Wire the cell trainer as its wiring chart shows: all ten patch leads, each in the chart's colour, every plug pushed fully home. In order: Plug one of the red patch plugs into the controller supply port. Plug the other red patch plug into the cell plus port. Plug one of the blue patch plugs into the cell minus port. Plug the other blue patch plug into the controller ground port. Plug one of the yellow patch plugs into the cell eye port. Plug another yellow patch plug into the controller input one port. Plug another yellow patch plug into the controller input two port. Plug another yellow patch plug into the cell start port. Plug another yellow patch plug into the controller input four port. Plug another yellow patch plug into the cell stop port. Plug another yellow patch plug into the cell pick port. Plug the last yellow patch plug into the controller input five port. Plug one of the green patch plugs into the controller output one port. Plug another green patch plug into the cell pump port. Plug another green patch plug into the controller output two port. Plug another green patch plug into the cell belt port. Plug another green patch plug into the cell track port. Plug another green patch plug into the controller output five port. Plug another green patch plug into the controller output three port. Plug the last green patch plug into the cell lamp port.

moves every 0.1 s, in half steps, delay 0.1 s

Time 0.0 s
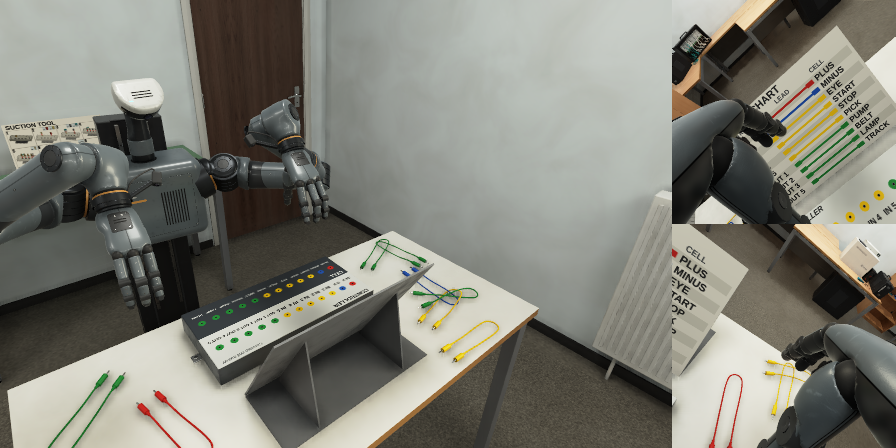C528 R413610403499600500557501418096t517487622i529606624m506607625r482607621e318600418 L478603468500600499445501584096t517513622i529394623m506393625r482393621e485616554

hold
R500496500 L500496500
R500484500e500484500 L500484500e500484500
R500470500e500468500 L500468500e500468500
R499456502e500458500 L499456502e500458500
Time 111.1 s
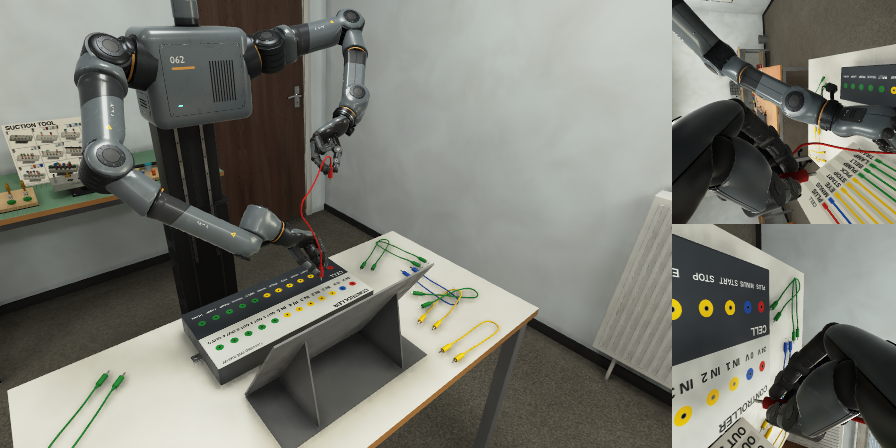C528 R491653480562571466541508591005t517534624i524554625m506556625r487541558e382574450 L499589500519567428597499524005t517465624i524443625m506445626r486458557e508510612

R530500523504498500500 L537540554502498501500
R533500523504496500500 L537542554
R530502523 L535544550
R531502522504498500500 L532546548501498498500
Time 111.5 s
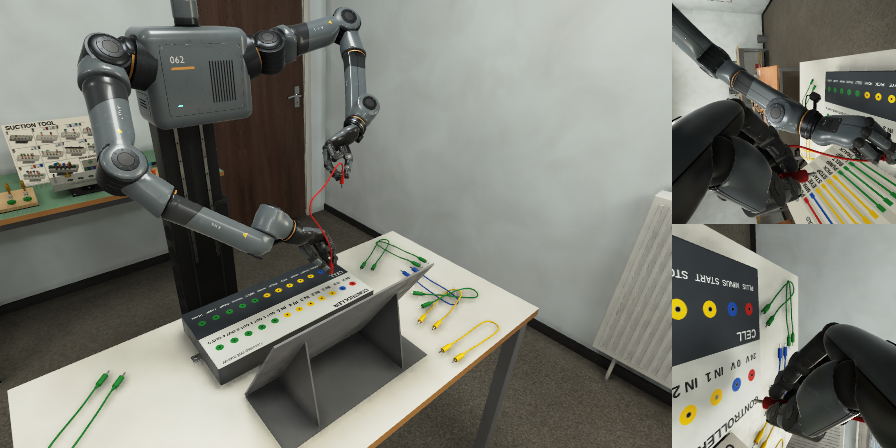C528 R498653484562573470538505592005t517534624i524554625m506556625r487541558e386577455 L507598512519568429597500525005t517465624i524443625m506445626r486458557e505509615

R532502520504496500500 L530550547501496498500
R531504522504496500500 L528552543
R531506522504498500500 L524554538500496500500
R528516520 L520558536
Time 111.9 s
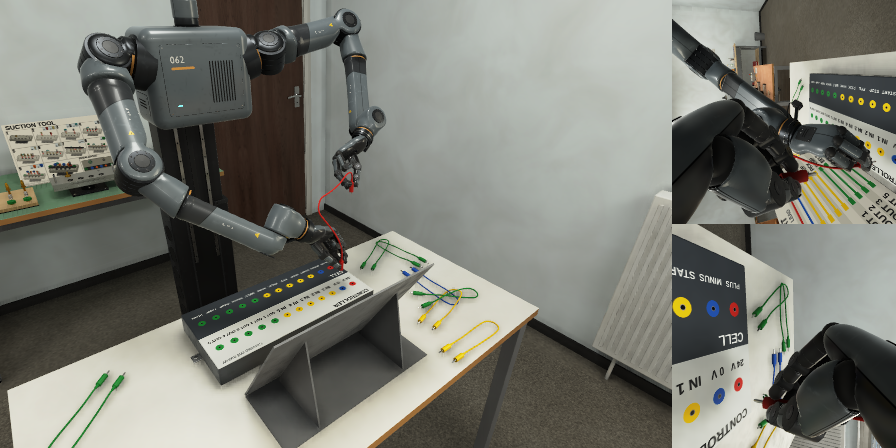C528 R505654489562574474536502593005t517534624i524554625m506556625r487541558e392580461 L514609522520568429596499527005t517465624i524443625m506445626r486458557e506511616

R523524516 L521560534501496498500e516518482
R519528512 L519560530
R515532509 L517560527500498500500
R512530507 L510558525502496501500
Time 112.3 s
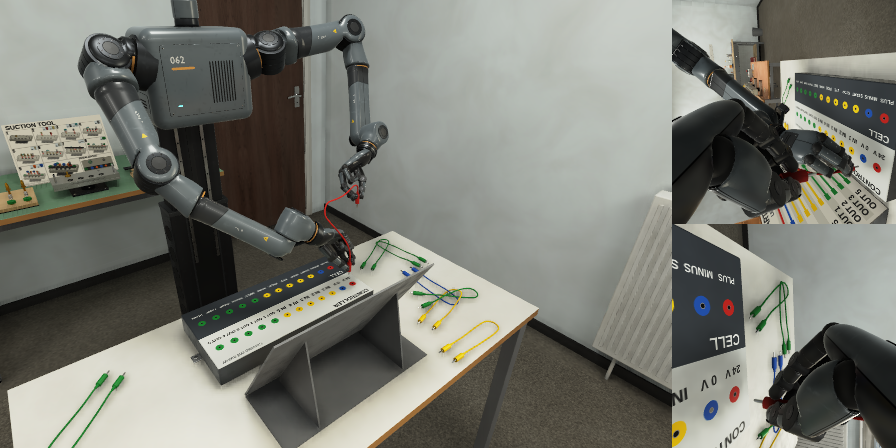C528 R510658493562574475536501593005t517534624i524554625m506556625r487541558e398583471 L518621529522567429596499529005t517465624i524443625m506445626r486458557e509515612

R509524508 L508548517
R506518506r500501499 L506536513
R502514504 L504528509
R502508501 L501516506
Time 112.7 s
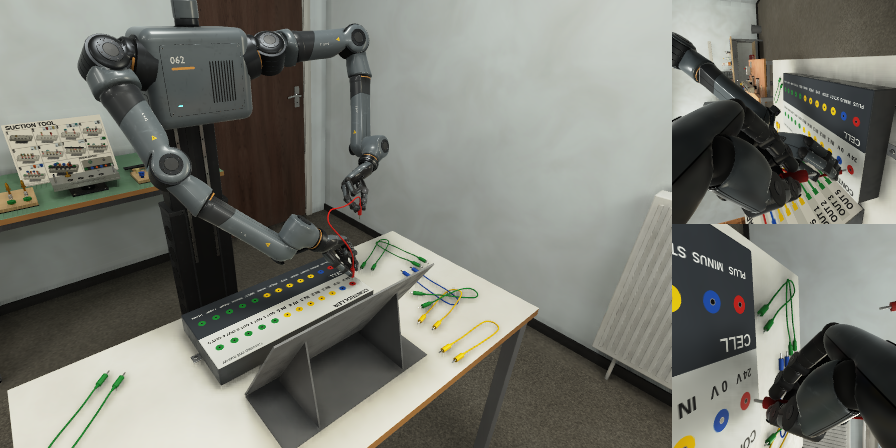C528 R513664494562574475536501593005t517534624i524553625m506556625r487541558e401585479 L520632533523568430595499530005t517465624i524443625m506445626r486458557e512521609

hold
L498500499500498500500
hold
hold
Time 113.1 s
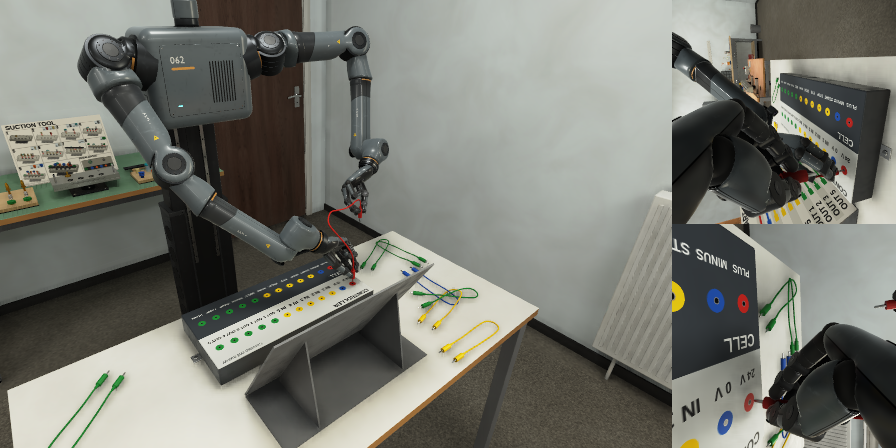C528 R513665495562574475536501593005t517534624i524553625m506556625r487542558e402585481 L521634534523568430595499531005t517465624i524443625m506445626r486458557e512522608

hold
hold
hold
hold
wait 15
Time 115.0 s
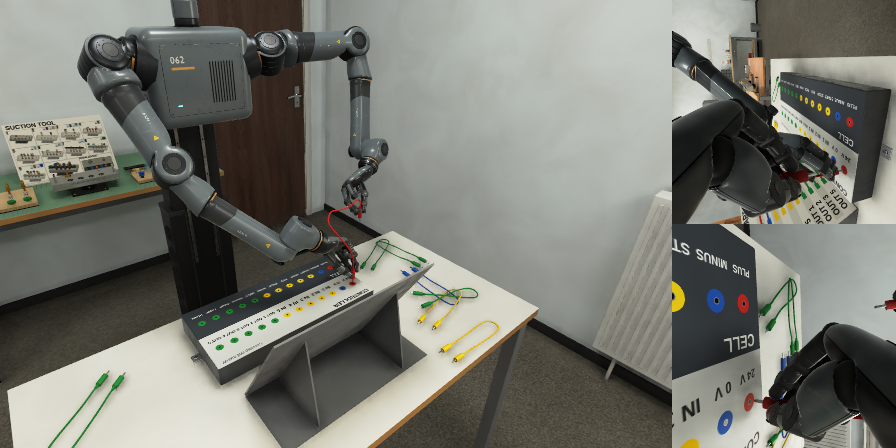C528 R513665495562574475536501593005t517534624i524553625m506556625r487542558e402585481 L521634534524568430595499531005t517465624i524443625m506445626r486458557e512522608

hold
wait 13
R498498499
R499500497
hold
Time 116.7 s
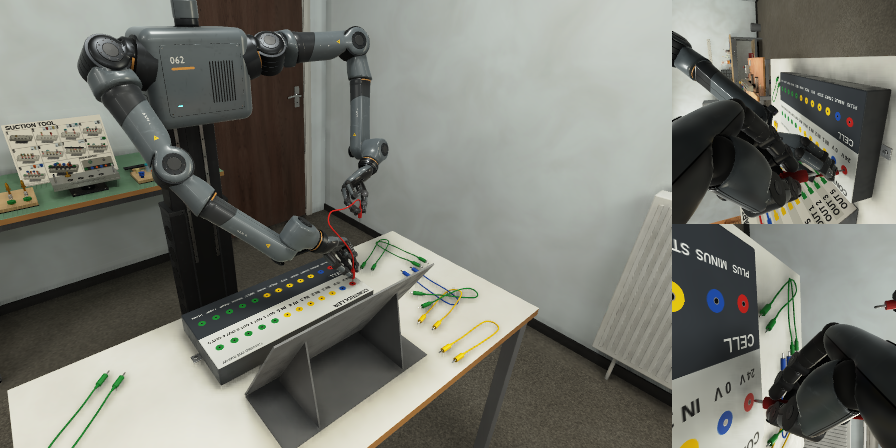C528 R513665495562574475536501593005t517534624i524553625m506556625r487542558e402585481 L521634534524568430595499531005t517465624i524443625m506445626r486458557e512522608

R498502499e505494496
R498504499
R500506500
R500506500
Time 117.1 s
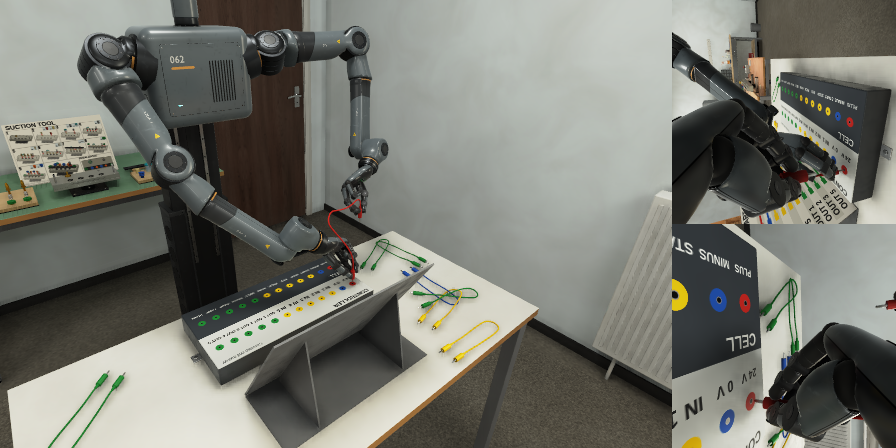C528 R513666494562574475536502593005t517534624i524553625m506556625r487542558e403585480 L521634534524568430595499531005t517465624i524443625m506445626r486458557e512522608

R500506500
R500506500e506498499
R500504500
hold
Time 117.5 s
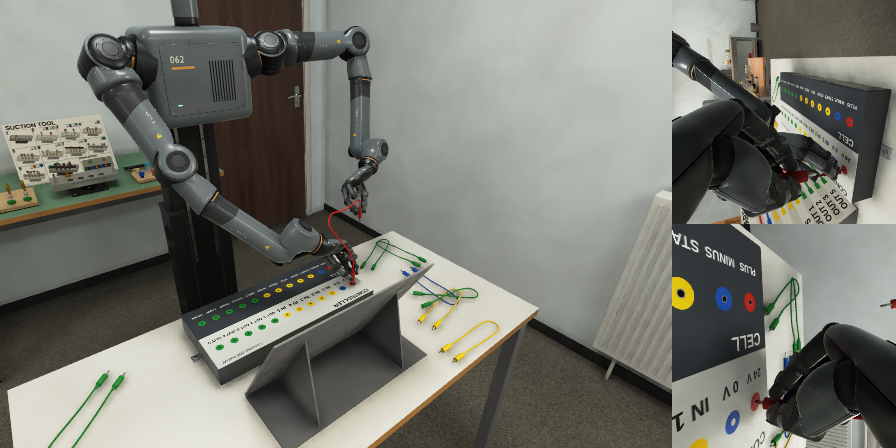C528 R513667494562574475536501593004t517534624i524553625m506556625r487542558e403585482 L521634534524568430595499531005t517465624i524443625m506445626r486458557e512522608

hold
hold
R500504500
R500506500
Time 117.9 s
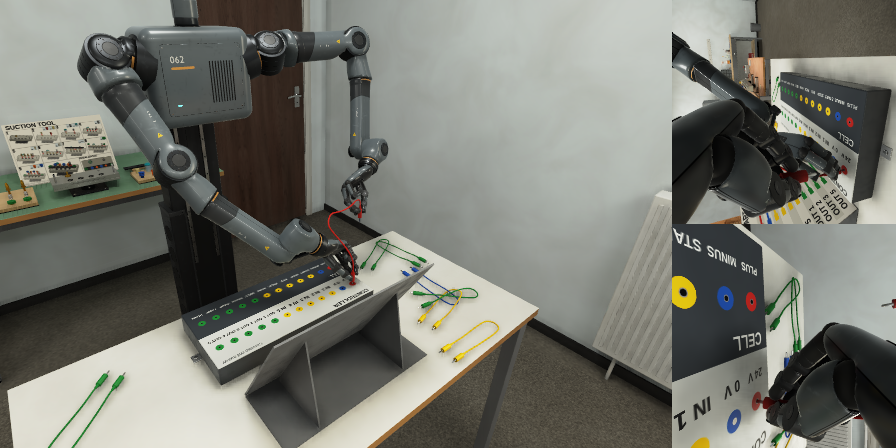C528 R513667494562574475536501593004t517534624i524553625m506556625r487542558e404584481 L521634534524568430595499531005t517465624i524443625m506445626r486458557e512522608

R500508500t501510498
R498510499t501511497i500496499m500494497r500501500
R500510500t501512497m500493497r500501499
R500508500i500495498e508496502
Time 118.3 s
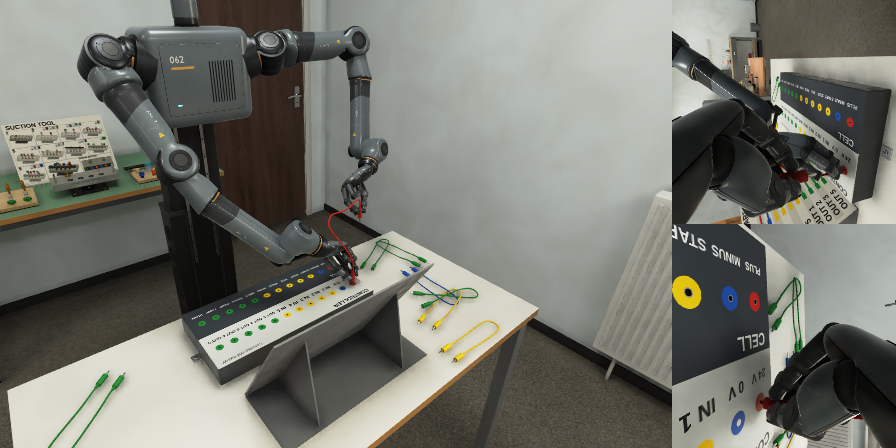C528 R513668494562574475536501593004t516534624i524553625m506556625r487542557e404585483 L521634534524568430595499531005t517465624i524443625m506445626r486458557e512522608

R498510499
R499510497
R499510497
R499510497
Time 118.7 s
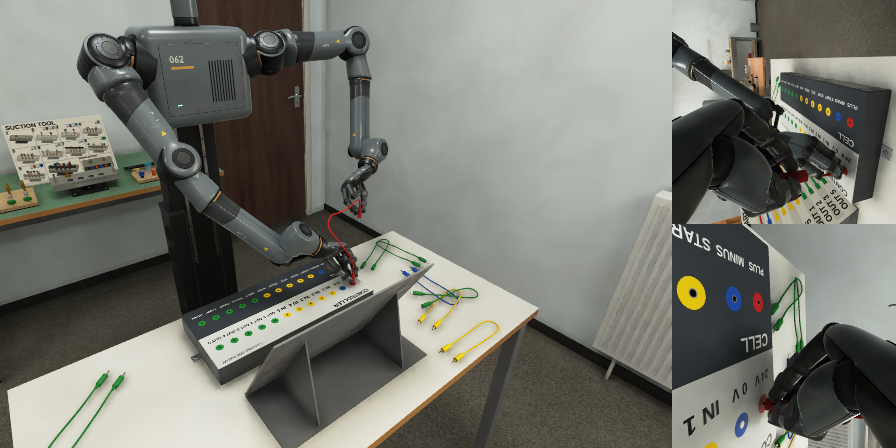C528 R513669494563574475536501593003t515534624i524550624m506556625r486543557e405584484 L520634534524568430595499531005t517465624i524443625m506445626r486458557e512522608

hold
hold
hold
R501504498
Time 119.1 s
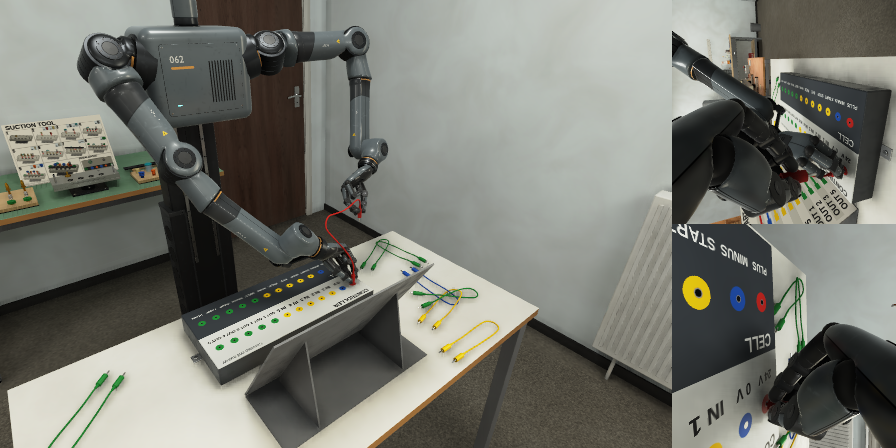C528 R513670494563574475536501593002t515535624i524550623m506557626r486543557e405584485 L520634534524568430595499531005t517465624i524443625m506445626r486458557e512522608

hold
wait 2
Rt502507498i500502501m500497498r500499502
Rt502499499i501510501m500504499r500499505
Rt501493499m500509499r500498509
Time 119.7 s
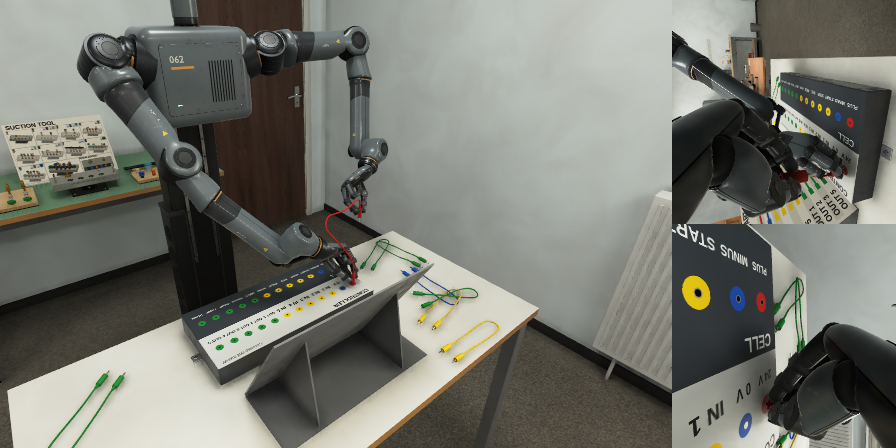C528 R513670494562574475536501593002t516535624i524550623m506557626r486543557e406584485 L520634534524568430595499531005t517465624i524443625m506445626r486458557e512522608

Rt501492500i501515501m500508499r500498507
Rt500493500i501512501m500506500r500499505
Rt500497500i501512501m500502500
Ri501509501
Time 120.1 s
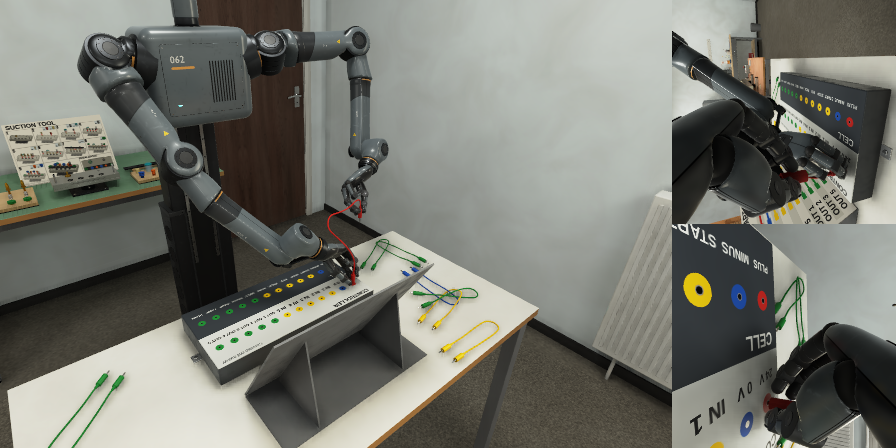C528 R513670494562574475536501593019t517528623i525562624m506566624r487540566e406584485 L521634534524568430595499531005t517465624i524443625m506445626r486458557e512522608

Ri501507501
R500498500
R500492500e496498479
R502490501
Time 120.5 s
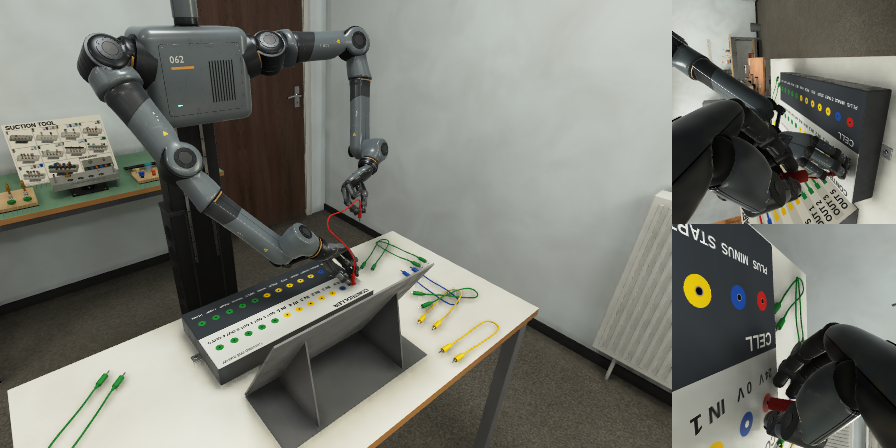C528 R513670494562574475536501593024t517527623i526569624m506566625r487540566e405584485 L521634534524568430595499531005t517465624i524443625m506445626r486458557e512522608

R500490500t500501500i500497500
Ri500495500
hold
hold
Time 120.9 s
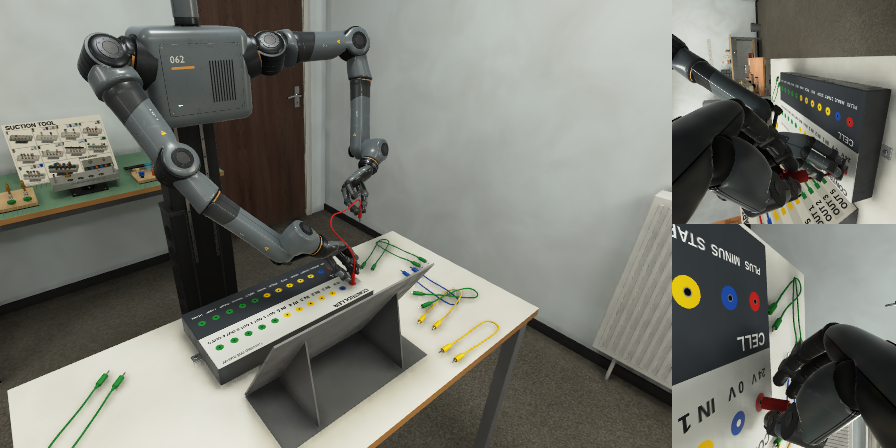C528 R513668494562574475536501593023t517527623i525568625m506566625r487540567e405584481 L521634534524568430595499531005t517465624i524443625m506445626r486458557e512522608

Rt500504500i500495500m500495500
Ri499494500
Ri499494500m500495500
Rt500503501i499494500m500495500
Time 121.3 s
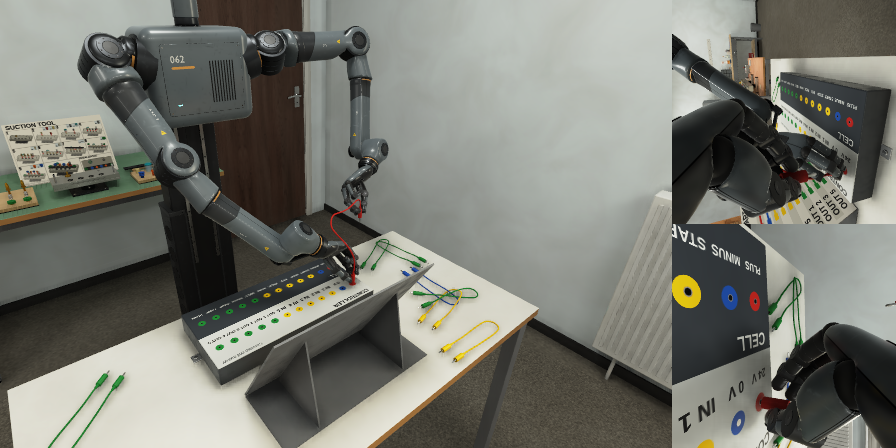C528 R513668494562574475536501593016t517530623i525563625m506563625r487540567e405584481 L521634534524568430595499531005t517465624i524443625m506445626r486458557e512522608

Rt500503501i499494500m500495500
Rt500504500i499493500m500495500
Rt500506500i499493500m500499500
Rt500501499i499493499
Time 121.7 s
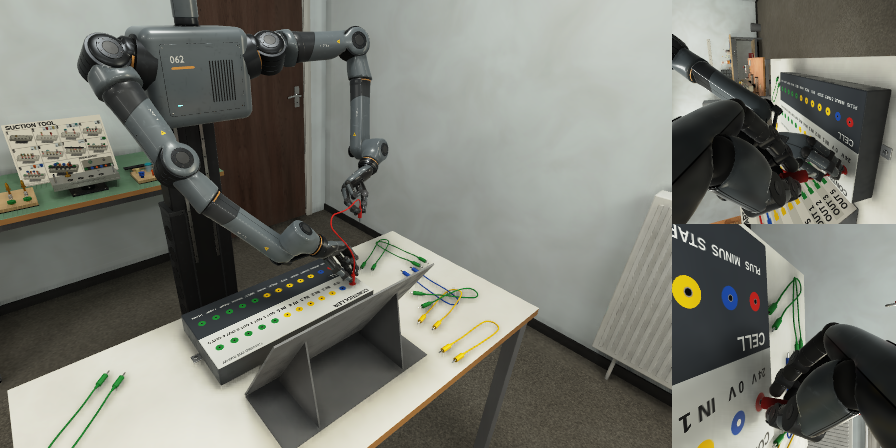C528 R513668494562574475536501593007t517533624i524556625m506558625r487540567e405584481 L521634534524568430595499531005t517465624i524443625m506445626r486458557e512522608

Rt500507498m500496498
Rt501517494i499491496m500490496r500500498
Rt502522492i499489495m500488495r500500497
hold
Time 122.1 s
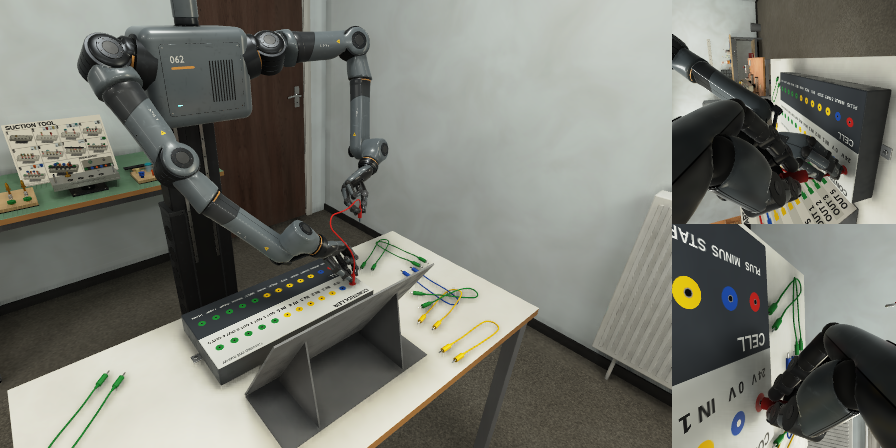C528 R513668494562574475536501593003t517534624i524552625m506557625r487540566e405584481 L521634534524568430595499531005t517465624i524443625m506445626r486458557e512522608

Rt503523491i499491496m500488494r500500497
Rt503521493m500489495r500500497
Rt502520493i499492497
Rt503522492i499490496m500488494r500500497
